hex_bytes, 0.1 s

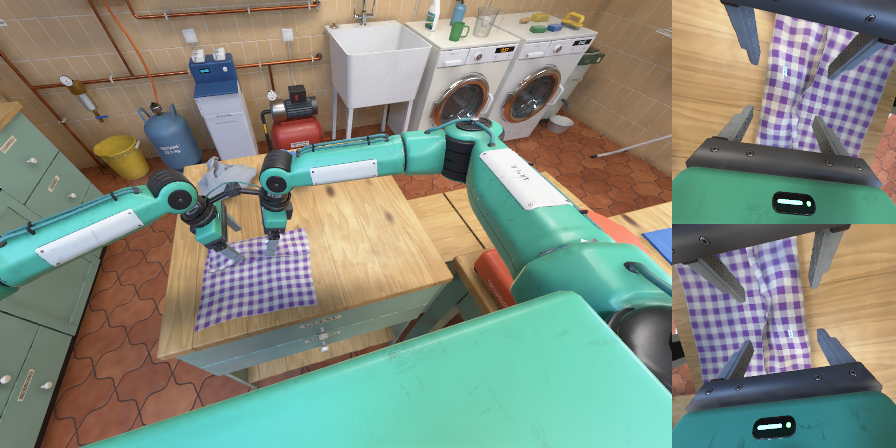R -177 549 395, -29 95 -9, -28 0 96, 94. L -254 549 375, 29 95 9, 28 0 -96, 88. Base. Camera 1429, 0 78 62, 100 0 0

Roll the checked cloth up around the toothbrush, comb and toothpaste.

7FC7FE8487FC80D8002487FE7F98547F281C7FD339800800800
